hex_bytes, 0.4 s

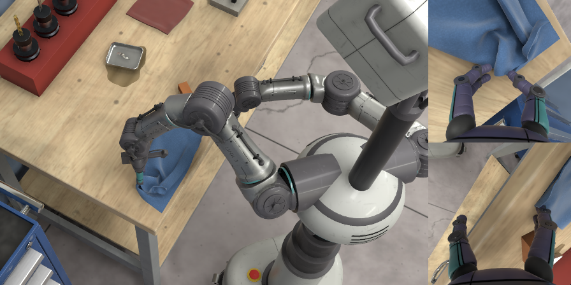R 86 1442 803, -36 93 -6, -89 -37 -27, 83, tips 0 -50 96, 8 51 96, -8 50 97. L -103 1401 643, 1 99 -10, 10 -10 -99, 21, tips 0 16 96, 8 -15 97, -8 -17 96. Camera 2334, 5 88 47, 100 -5 0

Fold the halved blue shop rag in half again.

8008008008008008001BD8008008008007F180280080080080E7F68A37657D791BBF0800800800800800800800800800
